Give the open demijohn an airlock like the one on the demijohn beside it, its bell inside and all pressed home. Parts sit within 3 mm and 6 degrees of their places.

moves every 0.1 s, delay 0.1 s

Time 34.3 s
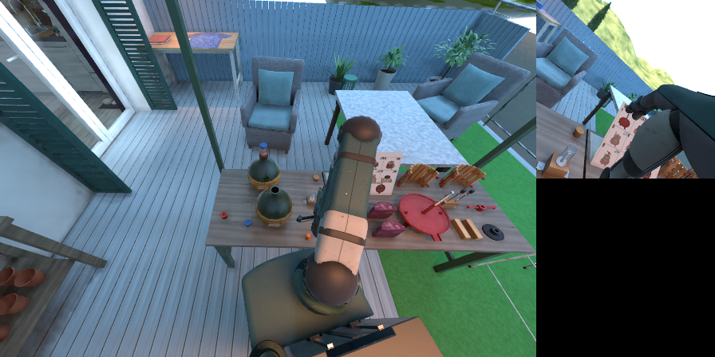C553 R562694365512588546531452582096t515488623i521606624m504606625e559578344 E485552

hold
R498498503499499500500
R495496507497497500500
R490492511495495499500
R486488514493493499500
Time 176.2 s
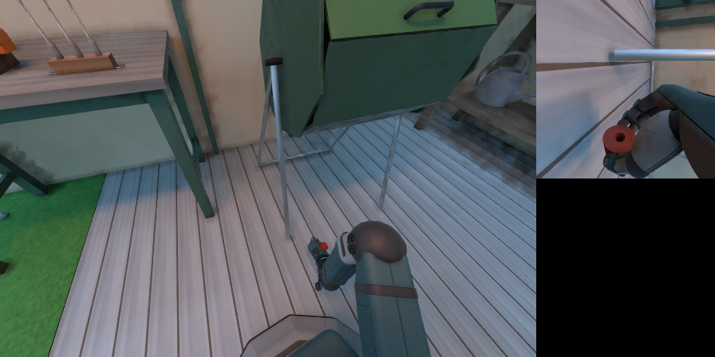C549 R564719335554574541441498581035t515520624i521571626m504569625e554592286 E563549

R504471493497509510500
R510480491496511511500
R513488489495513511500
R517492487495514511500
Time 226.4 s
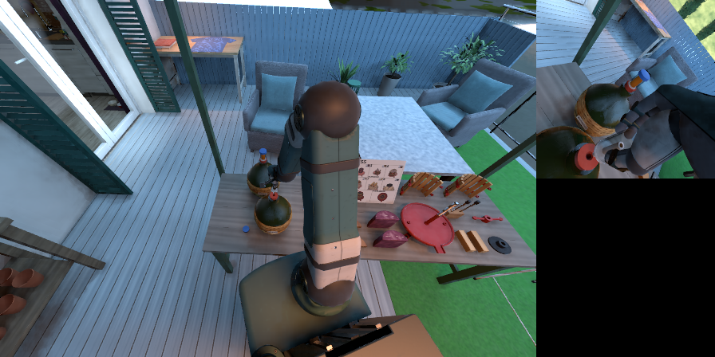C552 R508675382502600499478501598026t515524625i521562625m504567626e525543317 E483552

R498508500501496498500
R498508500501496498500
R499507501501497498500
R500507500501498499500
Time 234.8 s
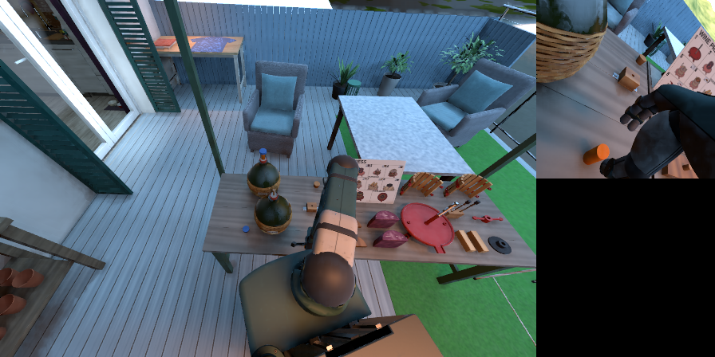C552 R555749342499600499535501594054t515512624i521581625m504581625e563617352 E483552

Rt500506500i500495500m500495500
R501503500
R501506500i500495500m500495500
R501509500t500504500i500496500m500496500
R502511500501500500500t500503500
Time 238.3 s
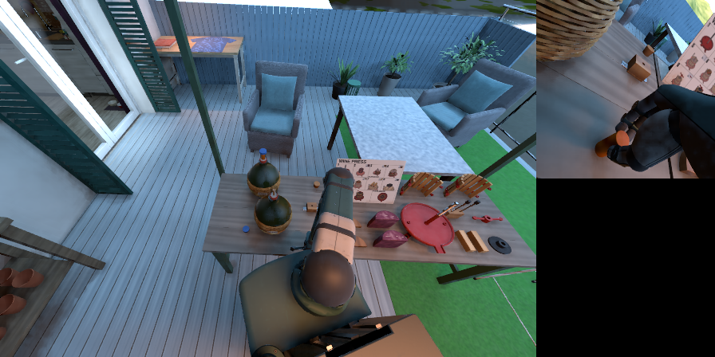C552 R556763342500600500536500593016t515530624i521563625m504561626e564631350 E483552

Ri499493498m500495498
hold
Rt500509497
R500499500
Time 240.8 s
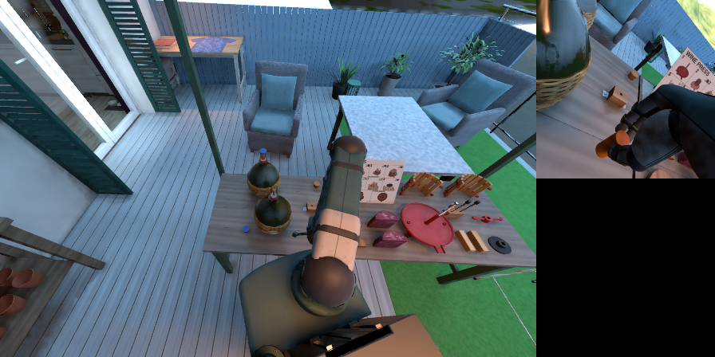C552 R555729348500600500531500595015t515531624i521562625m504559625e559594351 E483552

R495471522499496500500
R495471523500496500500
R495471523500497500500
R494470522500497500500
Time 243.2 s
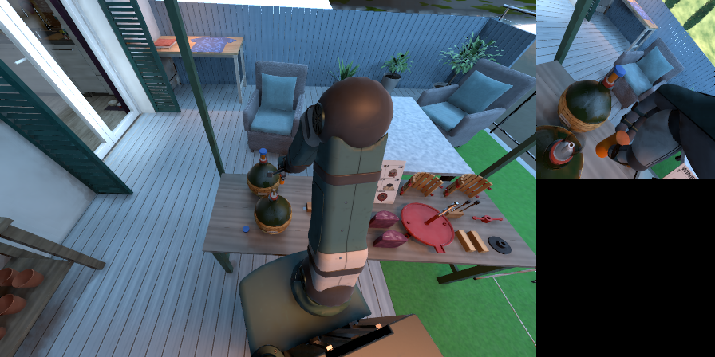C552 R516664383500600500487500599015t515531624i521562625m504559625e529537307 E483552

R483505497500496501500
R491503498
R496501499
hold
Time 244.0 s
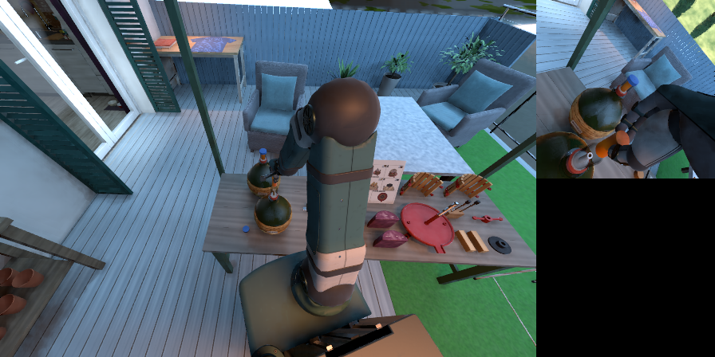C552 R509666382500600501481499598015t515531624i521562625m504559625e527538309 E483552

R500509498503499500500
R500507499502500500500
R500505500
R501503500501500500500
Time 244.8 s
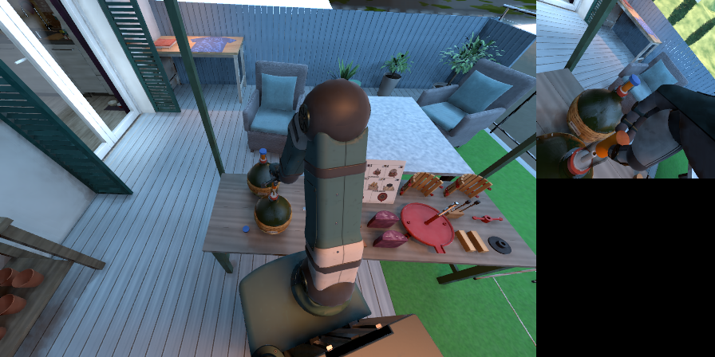C552 R509670381500600506480494598015t515531624i521562625m504559625e526541312 E483552

hold
R500501500
R501502500
R501504500
R500505500499500500500
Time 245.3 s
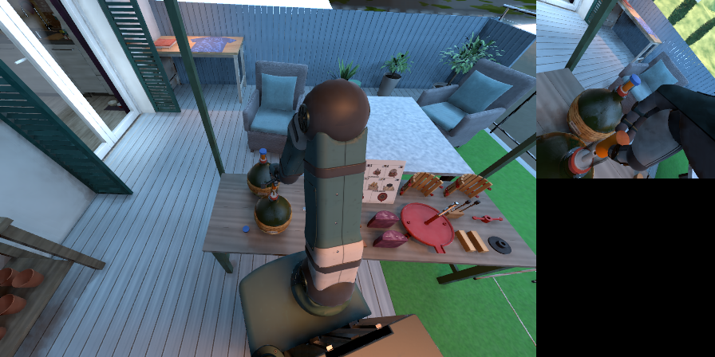C552 R509671381500600506480494598015t515531624i521562625m504559625e526541313 E483552

R500506500
R500506500
R500506500
R500505500
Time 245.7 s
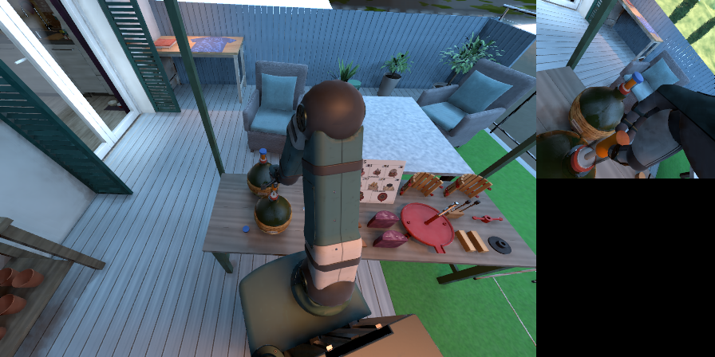C552 R509674381500600505480495598015t515531624i521562625m504559625e525542315 E483552

R500505500
R500506500
R500506500
R500506501
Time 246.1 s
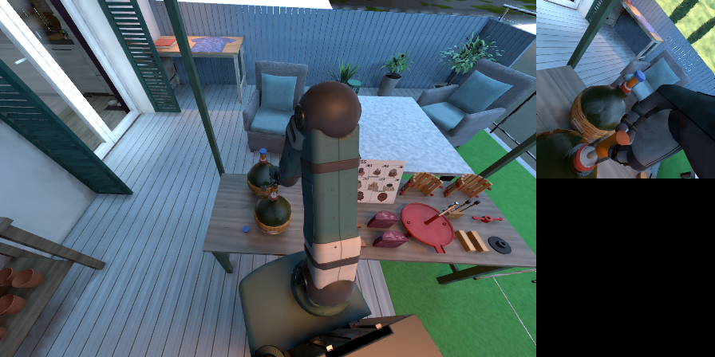C552 R509676381500600505480495598015t515531624i521562625m504559625e525543317 E483552

R500506501
R500506500
R500505500
R500504500
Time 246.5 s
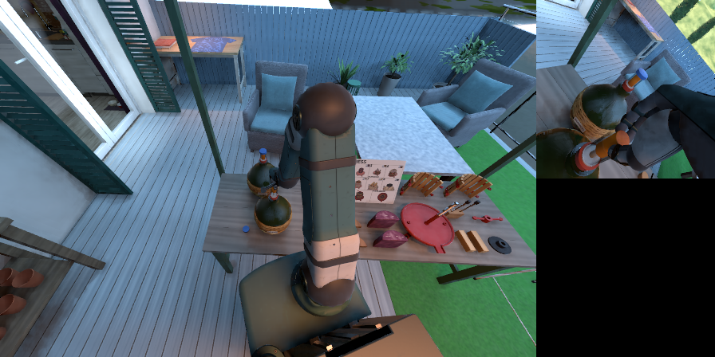C552 R509678381500600505480495598015t515531624i521562625m504559625e524545319 E483552

R500503500
hold
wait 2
Rt500504499i500497499m500499499
R500499500t500501500i500499500m500499500
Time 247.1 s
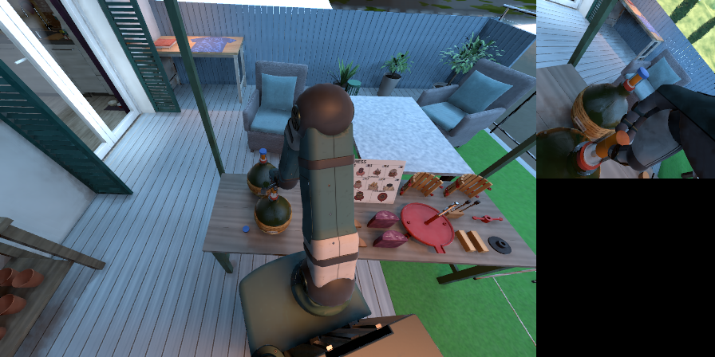C552 R509679381500600505480495598015t515531624i521562625m504559625e524546321 E483552

R500498500t500498500i500502500m500502500
Rt500496500i500504500m500504500
Rt500493500i500508500m500511500
hold
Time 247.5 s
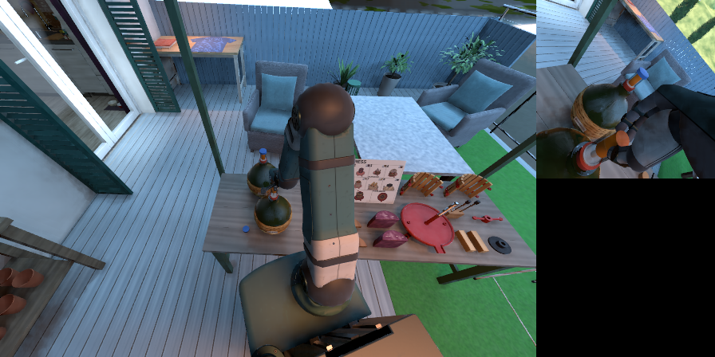C552 R509679381500600505480495598019t515528624i521564625m504561625e524545320 E483552

Rt500497500i500503500m500506500
hold
hold
hold
R497493499t501489500i500512500m500511500
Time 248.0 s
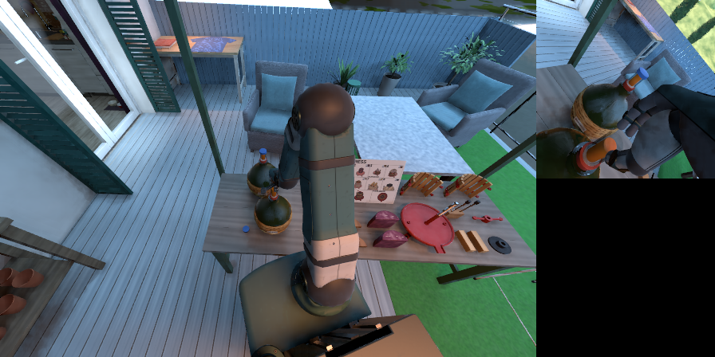C552 R509679381500600505480495598032t515523624i521570625m504570625e524545320 E483552

R492487497499499501500t501485500i500516500m500515500
R479488493498495500500
R467494490498491500500t500493500
R459499488499489500500
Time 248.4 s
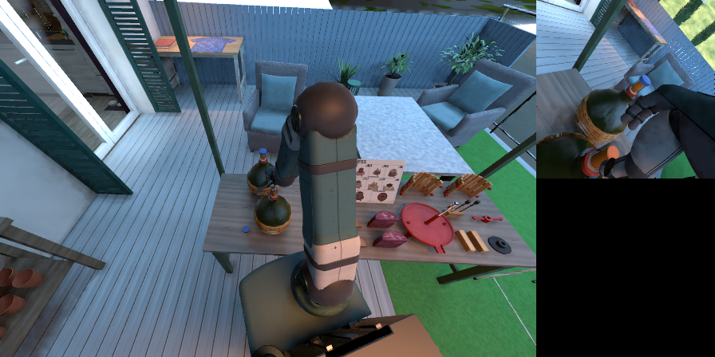C552 R503675379499600503476497597060t515510625i521585625m504584625e523543317 E483552

R458502486499489500500
R459510485498490500500
R461518486498490500500
R464525489499491500500
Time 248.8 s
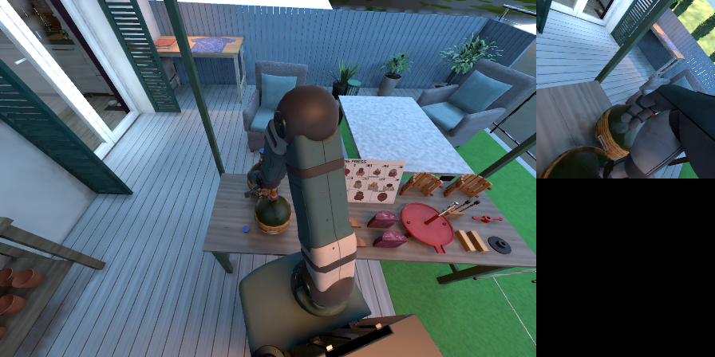C552 R487677374500600501462499592062t515508625i521585625m504585625e516544316 E483552

R468528490500492500500
R473533491500494500500
R478537492500495501500
R483541493500496500500
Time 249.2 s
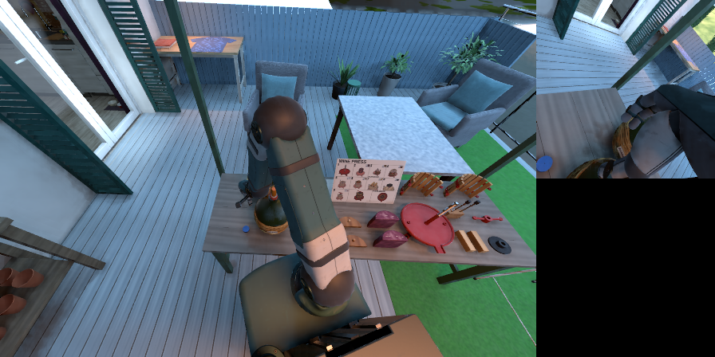C552 R475690371500600501452499588062t515508625i521585625m504585625e506552323 E483552

R486542495500497500500
R490541496500498500500
R493541496500498500500
R494541497501498500500
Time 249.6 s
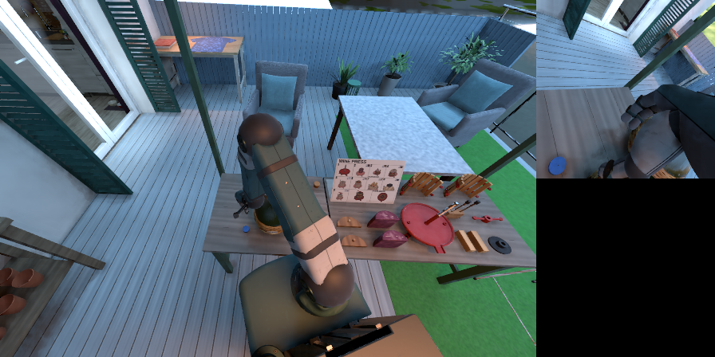C552 R470707369500600500448500585062t515508625i521585625m504585625e497566332 E483552

R495541498
R496541498
R497542497500499500500
R498543498
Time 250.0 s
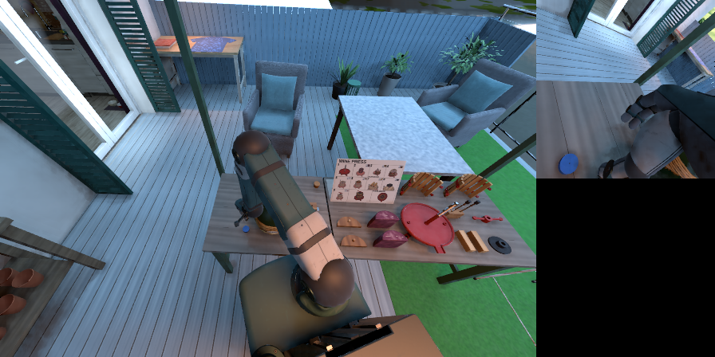C552 R468725368500600500446500584062t515508625i521585625m504585625e492582339 E483552

R499544499
R500543500
R501542500
R501539500
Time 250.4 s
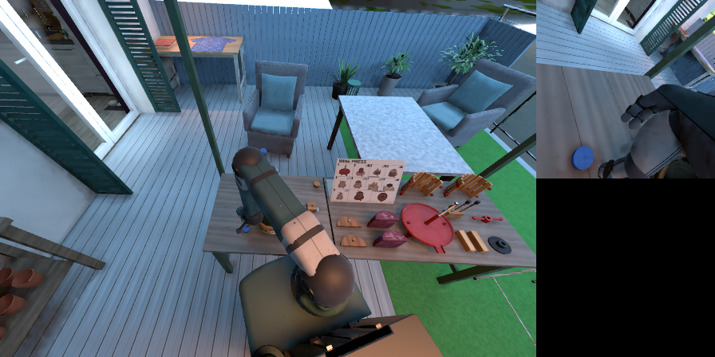C552 R468743367500600500446500584062t515508625i521585625m504585625e488600343 E483552

R500534500
R500526500
R500518500
R500509499
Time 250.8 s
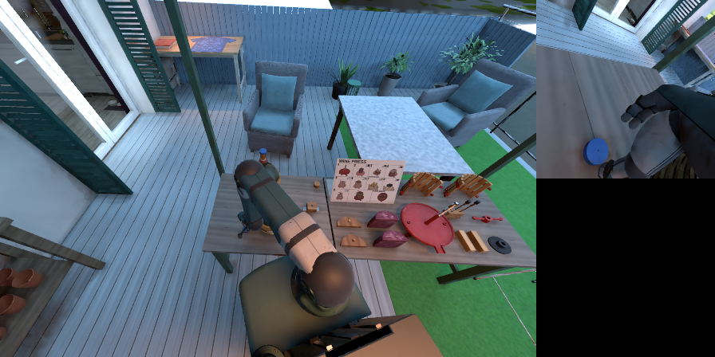C552 R468756367500600500446500584062t515508625i521585625m504585625e488614344 E483552

R501503499
hold
hold
R498507502t500501500i500499500
R497515504500501501500t500506500i500496500m500498500
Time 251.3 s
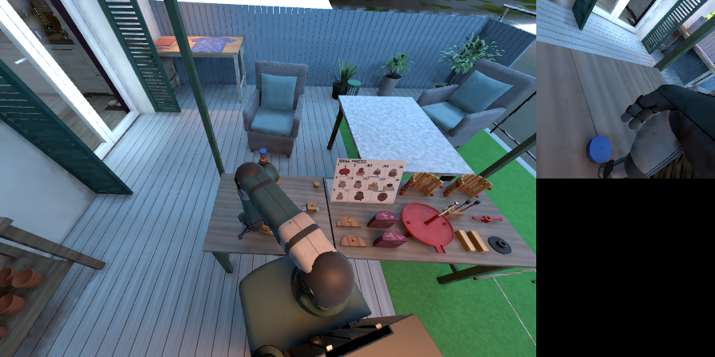C552 R468757367500600500446500584062t515508625i521585625m504585625e488617344 E483552

R497520504t500501500i500499500m501500500
R497521503t500504500i500497500m500498500
R498519502t500499500i500501500m500499500
R500516501
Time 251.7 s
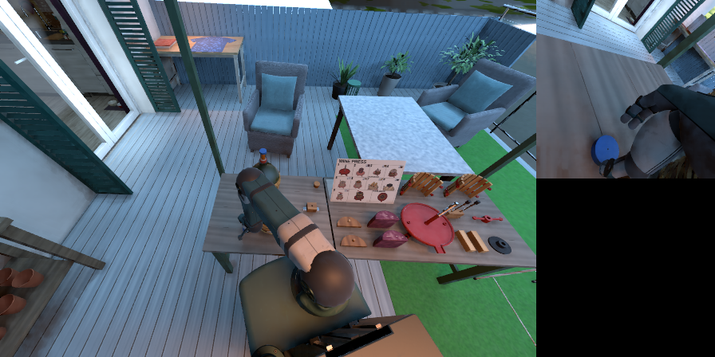C552 R467765369499600500447500585058t515511625i521583625m504584625e488624343 E483552

R500511501i500501500
R500507500
hold
R500501500
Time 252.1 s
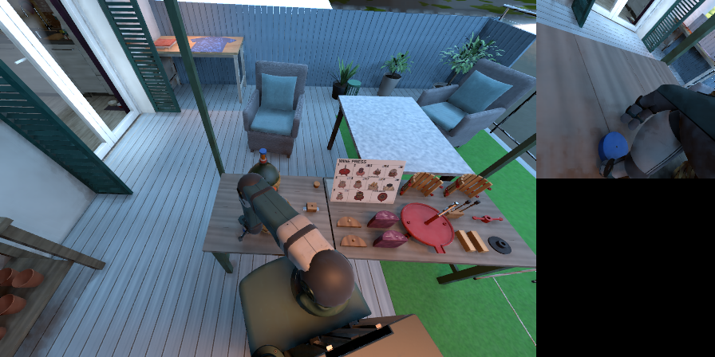C552 R467770369499600500447499585058t515511625i521584625m504584625e488629343 E483552

hold
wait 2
R501501500500500499500
R502503500499499499500
R502503500
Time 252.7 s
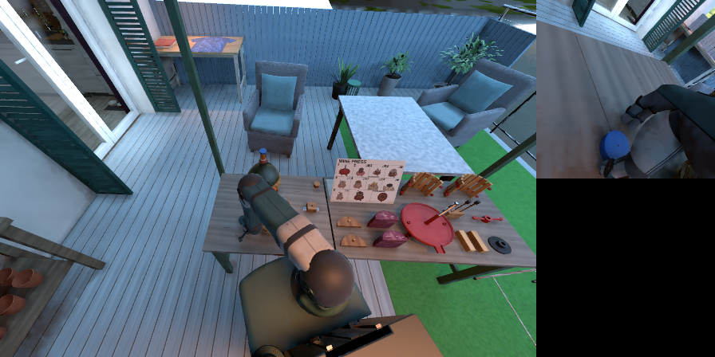C552 R467771369500600500446500584058t515510625i521584625m504584625e488630343 E483552

R501502500
R500501500500500500500
R500501500
hold
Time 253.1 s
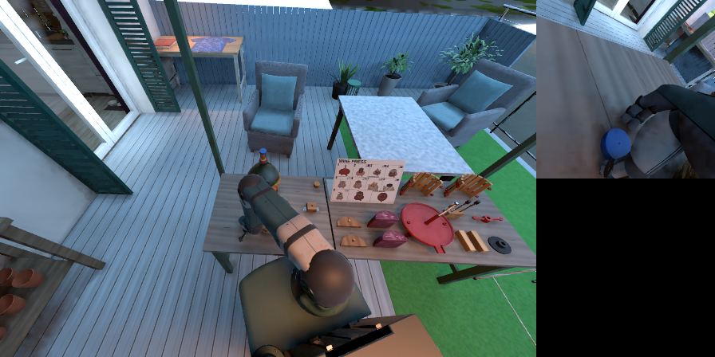C552 R467771369500600500446501584058t515510625i521584625m504584625e488631343 E483552

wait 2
Rt500504500i500495500m500495500
hold
Rt500504500i500495500m500495500
Rt500504500i500495500m500495500
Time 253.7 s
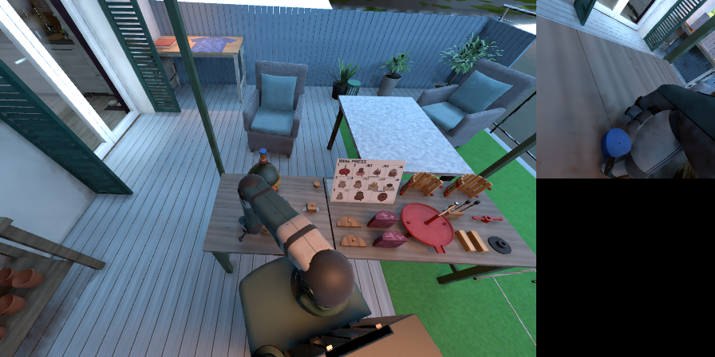C552 R467772369500600500446501584051t515513625i521579625m504579625e488631343 E483552

Rt500504500i500495500m500495500
Rt500504500i500495500m500495500
Rt500504500i500495500m500495500
Rt500504500i500495500m500495500
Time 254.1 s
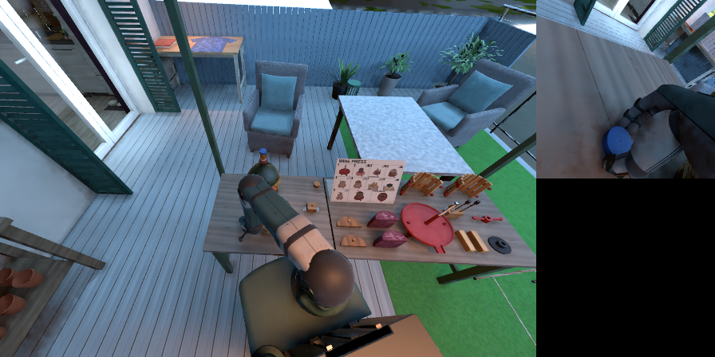C552 R467772369500600500446501584041t515518625i521573625m504573625e488631343 E483552

Rt500505500i500495500m500495500
Rt500500499i500501500m500495500
Rt500504499i500498499m500499499
Rt500508499i500496499m500499499
Rt500509499
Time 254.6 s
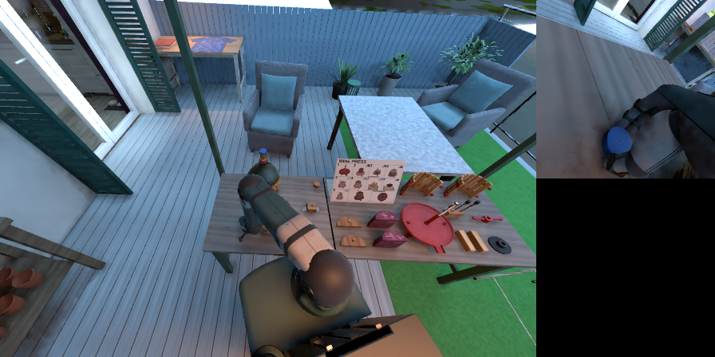C552 R467772369500600500446501584037t515518625i521571626m504569626e488631343 E483552

hold
Rm500498499
R500499500i500495499
R501498500
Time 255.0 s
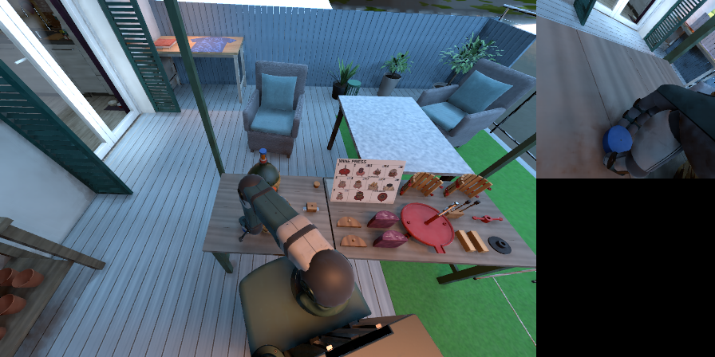C552 R467772369500600500446501584035t515520624i521571625m504570625e488631343 E483552

R500495500
R500491500
R500487500
R501484499
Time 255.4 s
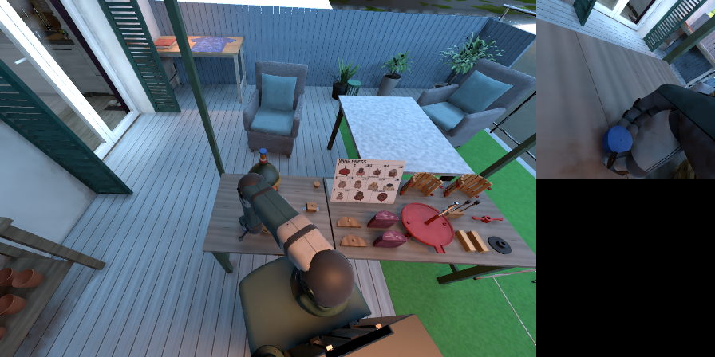C552 R467769369500600500446500584035t515520624i521571625m504570625e488629343 E483552

R500480500t501508499
R500477500i499495499
R500473500m500497500
R500467500i500494499
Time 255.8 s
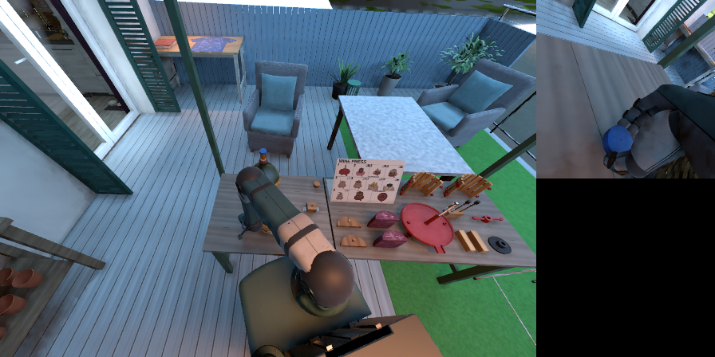C552 R467762369500600500446500584035t515521624i521571625m504570625e488621344 E483552

R500463500t500509498
R500461499500500501500
R500462499
R500462500500500500500m501497499
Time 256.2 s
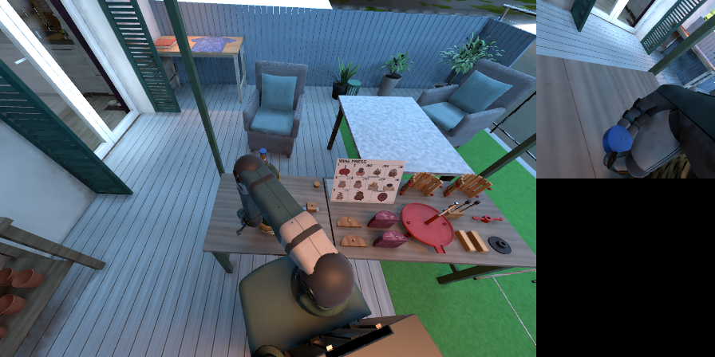C552 R467747369500600500446500584034t515521624i521571625m504570626e488606344 E483552

R500462500
R500461501
R500461501
R502461501
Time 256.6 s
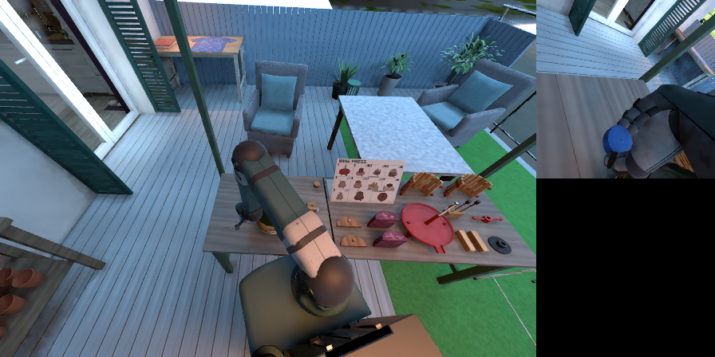C552 R467731369500600500446500584034t515521624i522571625m504569625e490590341 E483552

R503461500
R504461501500501500500
R504461502
R505462502499501500500
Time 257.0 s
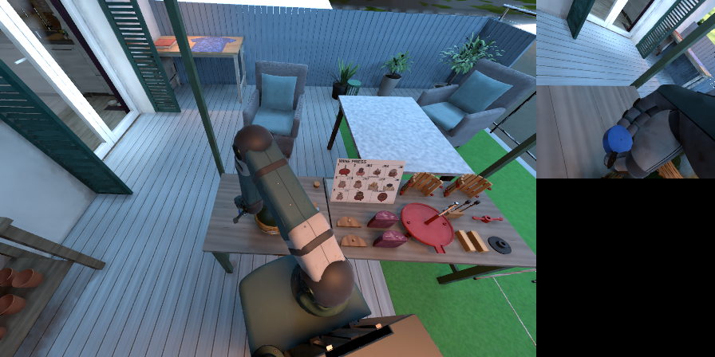C552 R468716369500600501446499584034t515521624i522571625m504569625e494575336 E483552

R506462502499502500500t502509499i499494499
R507461502
R509461502500502500500
R511462503500503500500
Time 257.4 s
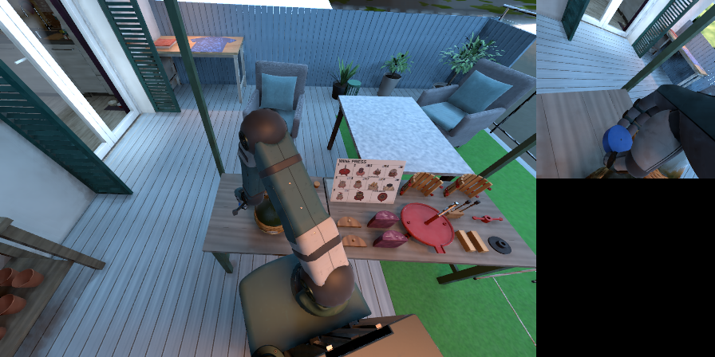C552 R471698370500600500449500586034t516521624i521571625m504569625e500560328 E483552

R515464505500504500500
R520467507500505500500
R524470509500506499500
R528474510499507499500
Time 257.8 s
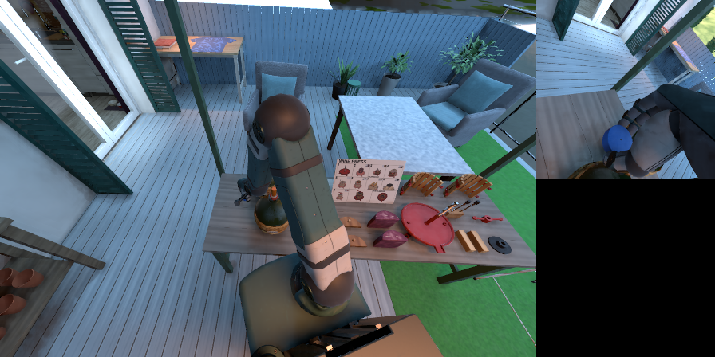C552 R477683371499600501453499589034t516521624i521571625m504569625e509549319 E483552

R531479511500508500500
R534486512500509500500t499508499
R537493512500509500500
R539498512500510499500
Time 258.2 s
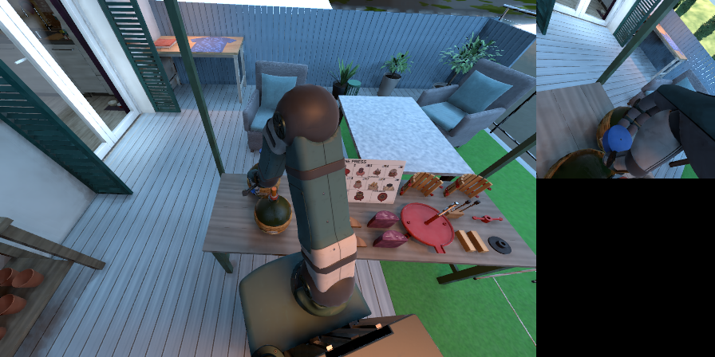C552 R488674375499600500464500593034t516521624i521571625m504569625e517543314 E483552

R538501512500509499500
R535503511500509500500
R528504508500507500500
R520505506500505500500
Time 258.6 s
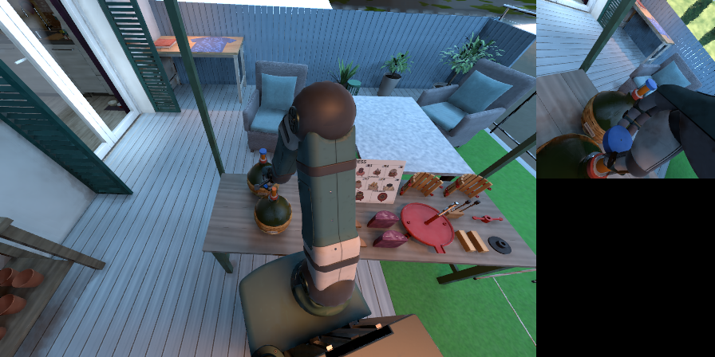C552 R503674380500600500476500597034t515521625i521570625m504569625e523543315 E483552

R513504504
hold
R502501501500500500500
R501500500t501509499
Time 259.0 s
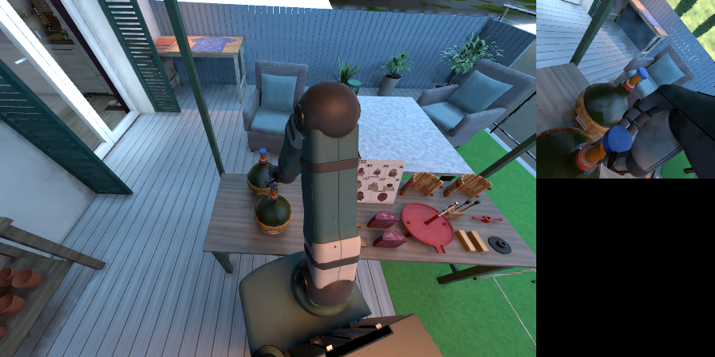C552 R508676381500600500481500598034t515521625i521570625m504569625e525543317 E483552

R501500500500500500500
R501501500
R501503500501500500500
R501505501
R500506501501500500500
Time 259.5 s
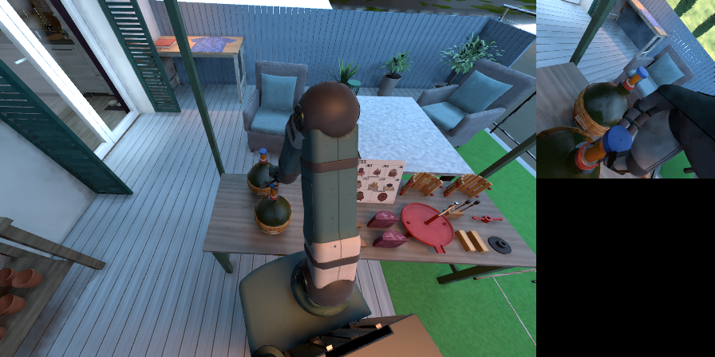C552 R509677382500600501481499598034t515521625i521571625m504569625e525544318 E483552

R500506501
R501505500501500500500
R501504500
R500503499
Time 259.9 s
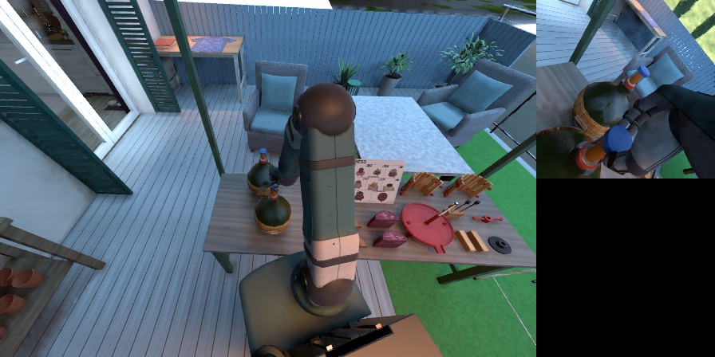C552 R509679382500600502481498598034t515521625i521571625m504569625e524545320 E483552

R500502499
hold
hold
hold
hold
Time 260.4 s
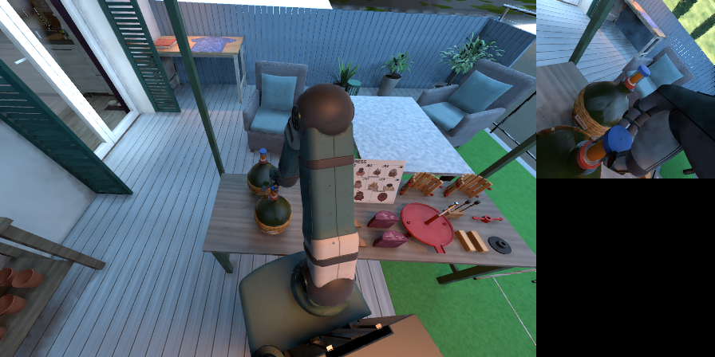C552 R509680382500600502481498598034t515521625i521571625m504569625e524546321 E483552

R499501500
R499502499
R500502499
R500502499
R500502500
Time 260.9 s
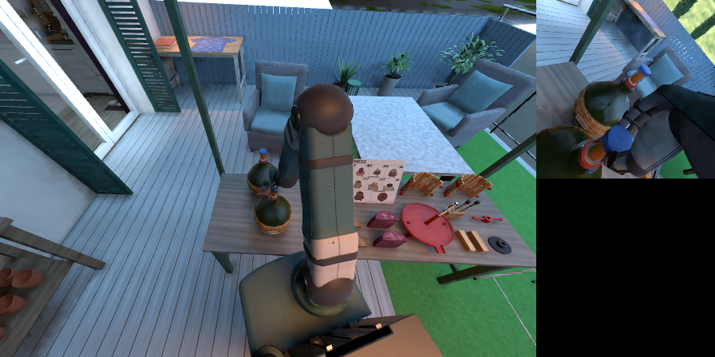C552 R509680381500600502481498598034t515521625i521571625m504569625e524546321 E483552

R500503500
hold
R500502500
hold
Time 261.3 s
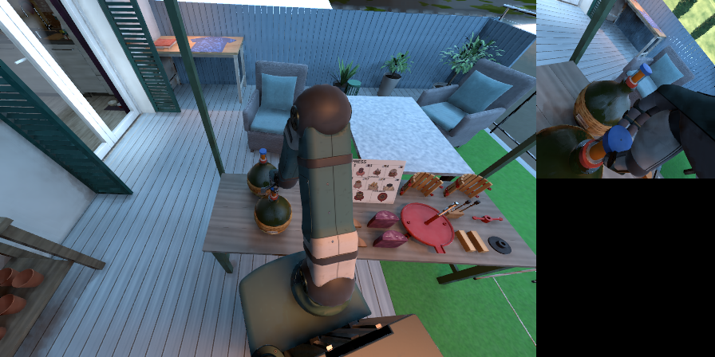C552 R509681381500600502481498598034t515521625i521571625m504569625e524547322 E483552

R500500500
hold
Rt502509498
Rt501504499i500497499m500499499
Rt499500500i500501500m500501500
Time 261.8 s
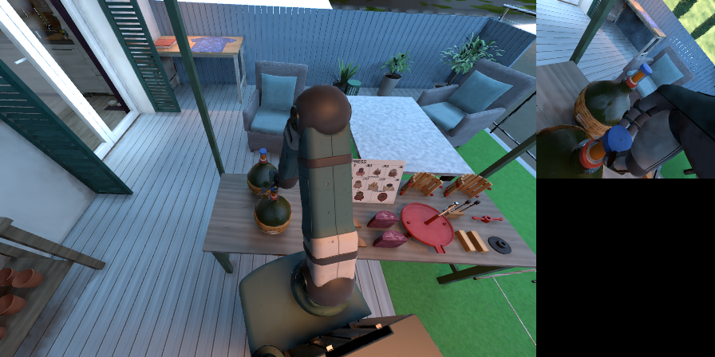C552 R509682381500600502481498598034t516521625i521571625m504569625e524547322 E483552

Rt499498500i500502500m500503500
Rt499496500i500504500m500505500
Rt500490500i500510500m500512500
Rt500493500m500509500
